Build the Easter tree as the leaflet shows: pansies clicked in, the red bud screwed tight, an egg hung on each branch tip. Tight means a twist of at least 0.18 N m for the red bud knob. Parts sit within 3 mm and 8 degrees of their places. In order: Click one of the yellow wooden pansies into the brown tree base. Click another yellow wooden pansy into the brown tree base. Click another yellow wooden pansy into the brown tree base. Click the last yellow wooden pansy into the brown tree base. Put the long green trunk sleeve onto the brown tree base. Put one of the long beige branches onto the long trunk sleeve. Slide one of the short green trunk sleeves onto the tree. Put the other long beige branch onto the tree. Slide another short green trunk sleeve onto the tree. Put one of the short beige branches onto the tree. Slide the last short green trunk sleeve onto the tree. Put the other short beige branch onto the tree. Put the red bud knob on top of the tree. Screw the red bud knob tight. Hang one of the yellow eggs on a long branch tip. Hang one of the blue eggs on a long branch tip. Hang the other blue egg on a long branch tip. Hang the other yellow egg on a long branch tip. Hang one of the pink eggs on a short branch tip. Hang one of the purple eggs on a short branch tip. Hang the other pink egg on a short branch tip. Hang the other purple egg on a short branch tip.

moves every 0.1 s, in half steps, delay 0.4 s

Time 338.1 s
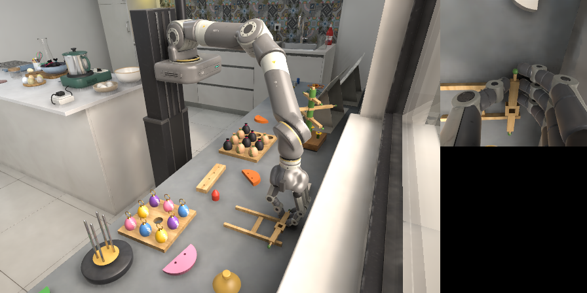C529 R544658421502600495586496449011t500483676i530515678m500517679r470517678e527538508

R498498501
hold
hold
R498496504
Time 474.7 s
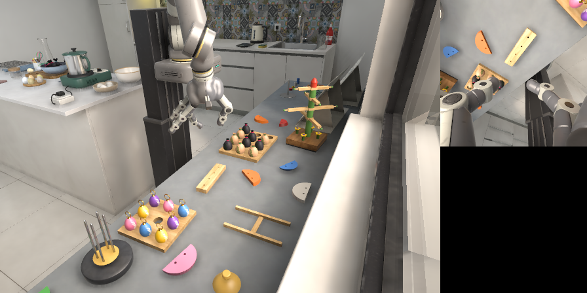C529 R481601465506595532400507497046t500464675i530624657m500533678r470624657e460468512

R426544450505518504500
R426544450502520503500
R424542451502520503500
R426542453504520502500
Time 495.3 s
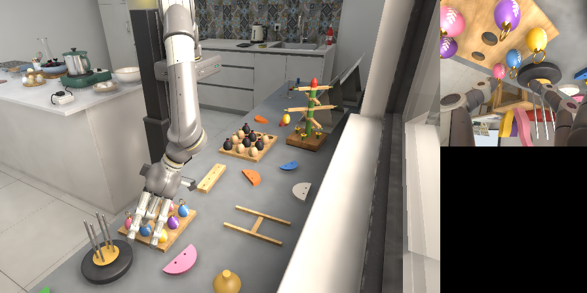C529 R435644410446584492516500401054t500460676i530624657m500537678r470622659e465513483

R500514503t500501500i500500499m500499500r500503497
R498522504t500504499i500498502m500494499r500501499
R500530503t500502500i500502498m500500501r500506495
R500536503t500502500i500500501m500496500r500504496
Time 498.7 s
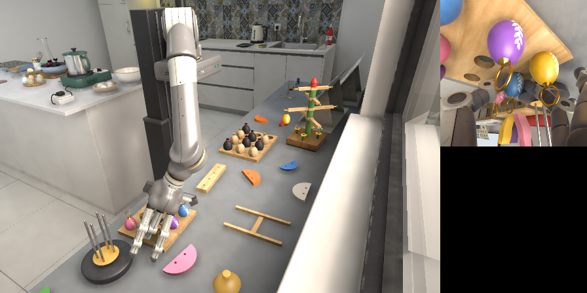C529 R435658411447584491516500401032t500471675i530606670m500526678r470607670e466525481

R500444497e492458509
R503430500e489446513
R516422508499506498500
R534420519499516496500
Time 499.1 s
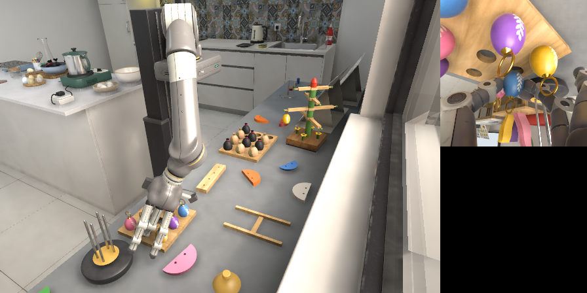C529 R435653411447584491516500401032t500471676i530606671m500526678r470606670e466520482

R557436530497524492500
R571464539496530488500
R578482545496532488500
R579484543496534488500
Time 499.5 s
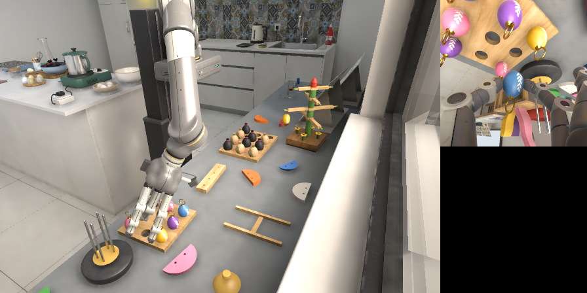C529 R439637413448585493511499401032t500471676i530605671m500526678r470606671e466507486

R579484543496534488500e511478512
R578484542496534488500e507480512
R575486541495534486500
R576486543495534486500
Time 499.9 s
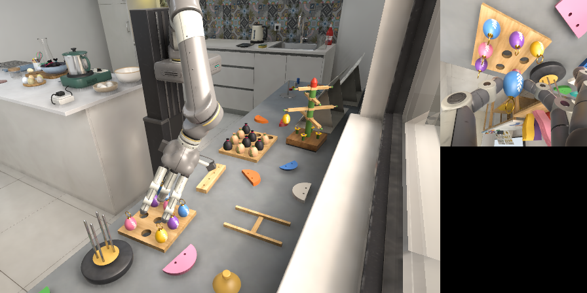C529 R455631422455589501487494401032t500471676i530605671m500526678r470605671e470499490

R579482543495534486500
R580480545496534488500
R578482545496534488500
R578488545496534488500
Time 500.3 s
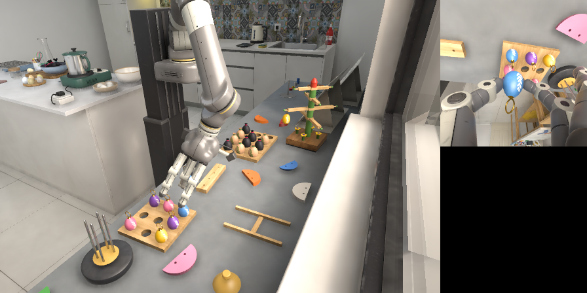C529 R472627431464593507462492408032t500471676i530605671m500526678r470605671e473494493

R578492545498534487500e507484512
R579492546499532488500e508486511
R578494549500534490500e514486512
R581496549500534490500e517488513
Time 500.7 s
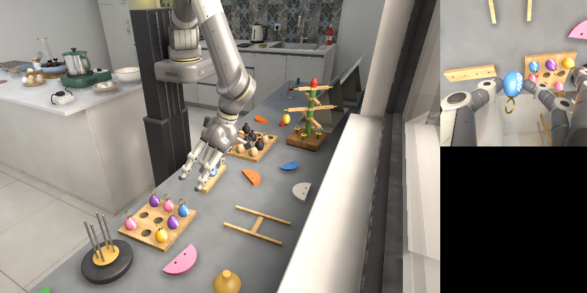C529 R491624441475596511439493421032t500471676i530605671m500526678r470605671e477488497

R580498551501534492500e518492511
R581498549503534490500
R580500551506534491500
R578502552507534492500
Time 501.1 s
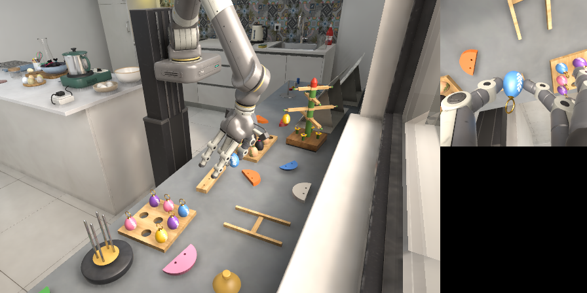C529 R509622451486598515420497440032t500471676i530605671m500526678r470605671e480485500

R577506550507534492500
R577510550507534492500
R575510551508534494500
R576508553510534493500e517510503
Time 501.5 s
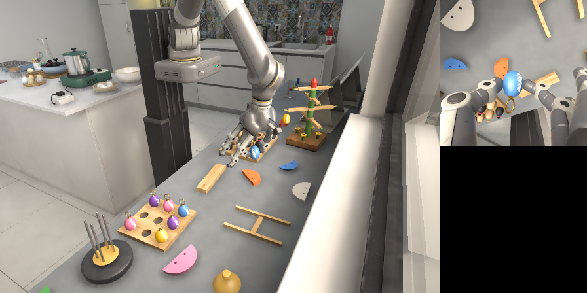C529 R527623462496598520407504463032t500471676i530605671m500526678r470605671e485484502

R576508553510534493500e514512499
R571512552511534494500
R571514552511534494500
R574516553510532493500
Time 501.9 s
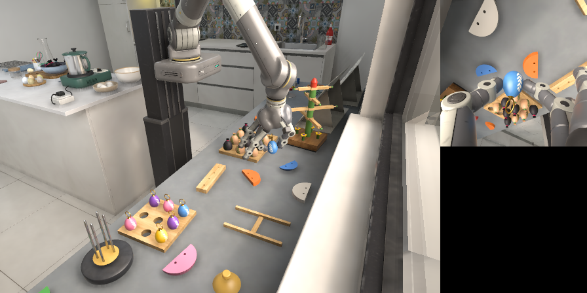C529 R547625475508596527401510493032t500471676i530605671m500526678r470605671e491486503

R575514551510532493500
R575512551510534493500
R574510550510534493500e518512501
R572510551510534493500e518514501
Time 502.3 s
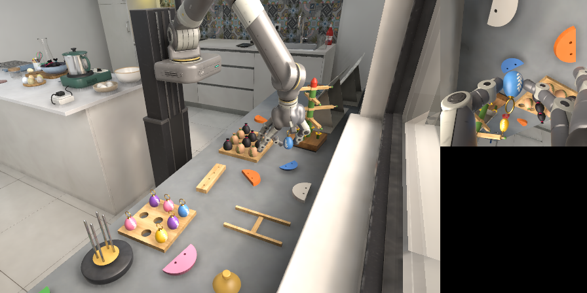C529 R561628485517594530402513516032t500471676i530605671m500526678r470605671e496489504

R571512549511532494500e522516503
R568514549509530496500e525518504
R562518547508526494500
R550524545508524494500
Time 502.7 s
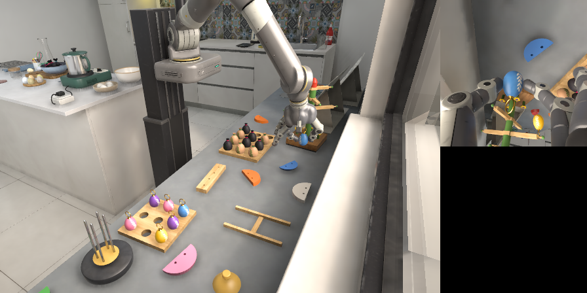C529 R580630498531590531412514545032t500471676i530605671m500526678r470605671e502492505

R540526540508520497500
R536528538508516497500
R529526533508512497500
R521524529506510498500
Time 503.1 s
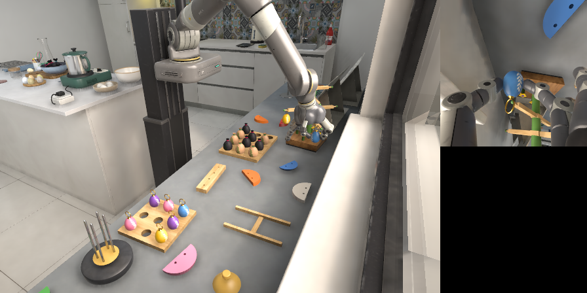C529 R593635508539587531423513562032t500471676i530605671m500526678r470605671e507496506

R518520524506508498500
R515516521504506499500
R512510513502504499500
R507504510502504499500
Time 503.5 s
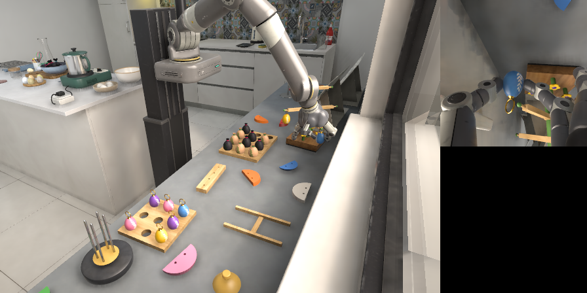C529 R599640514543585531428510569032t500471676i530605671m500526678r470605671e511502505

R502502503
hold
hold
hold
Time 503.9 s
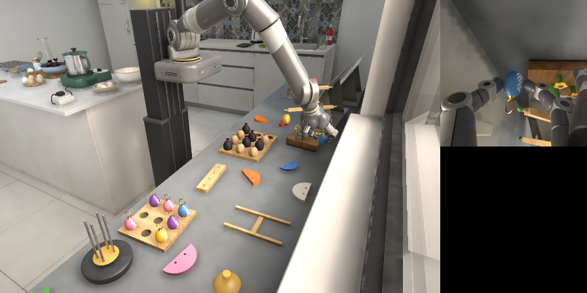C529 R602642517544584532431509572032t500471676i530605671m500526678r470605671e513505505

R498498504
R497496510
R498496514
R497498517
R497500517
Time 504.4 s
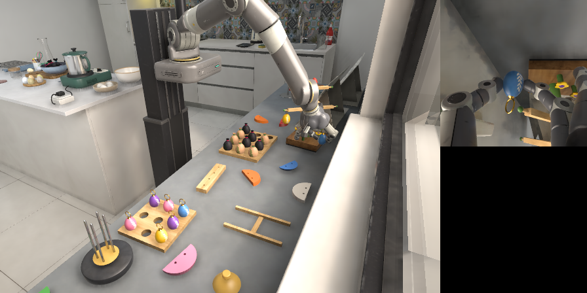C529 R602643518545584532432509572032t500471676i530605671m500526678r470605671e513505505

R497502517
R497502517
R498500514
R498498511
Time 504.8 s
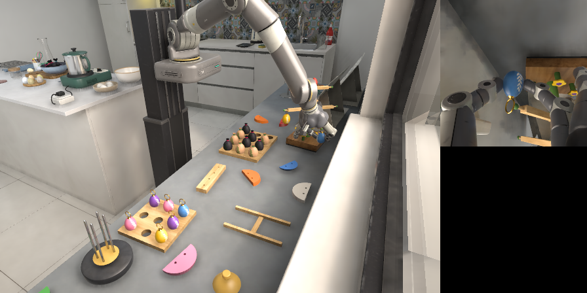C529 R601642521545584532432509572032t500471676i530605671m500526678r470605671e513504505

R497500510
R498504507
R500506503
R500506500
